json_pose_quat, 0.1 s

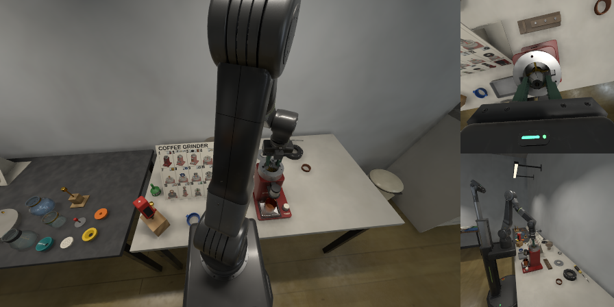R 362 -232 264, 5 -1 -100, -14 -99 0, 34. Base. Camera -89 -8 816, 69 -6 -72, -8 -100 0
{"arm": {"position": [0.362, -0.232, 0.264], "rotation": [0.003, 0.997, -0.068, 0.027], "gripper": 0.034}, "base": [0.000, 0.000, 0.000]}

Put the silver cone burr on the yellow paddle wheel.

{"arm": {"position": [0.362, -0.232, 0.262], "gripper": 0.032}}
